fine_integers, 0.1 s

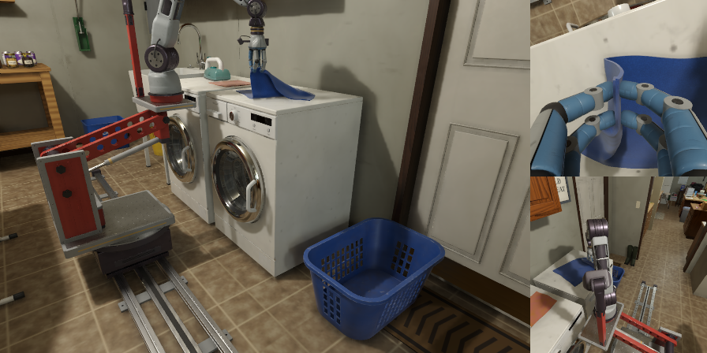R 607 -359 981, 0 1 -100, 28 96 1, 0, tips 18 -9 143, 18 6 142, -18 7 143, -18 -9 143. Base. Camera -329 -1639 1122, 56 73 -39, 79 -61 0
60693,-35944,98087,-4454,-31039,-111,0,1799,-898,14327,1842,581,14223,-1842,742,14279,-1842,-904,14295,0,0,0

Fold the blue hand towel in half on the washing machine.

61844,-31148,99487,-4434,-31030,-220,0,1882,1855,12587,1842,-3136,11399,-1842,-3090,11428,-1842,3085,11372,-1,-1,0
